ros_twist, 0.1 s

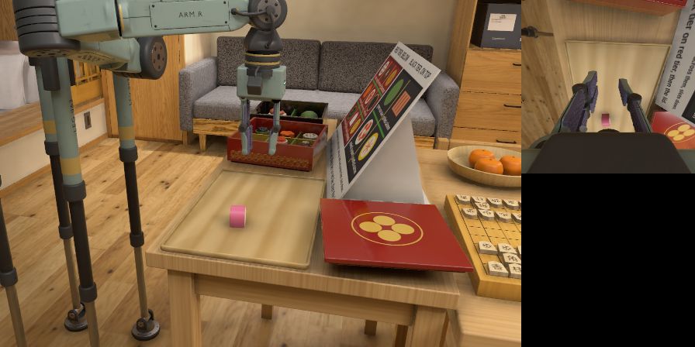R 577 -222 854, -1 0 -100, 100 4 -1, 35. Base. Camera 751 -1067 1133, -18 91 -37, 98 21 2

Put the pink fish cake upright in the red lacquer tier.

twist: {linear: {x: 0.000, y: -0.216, z: -0.005}, angular: {x: 0.01, y: -0.01, z: 0.20}}
gripper: {position: 0.035}
cmd_vel: {linear: {x: 0.000, y: 0.000}, angular: {z: 0.00}}
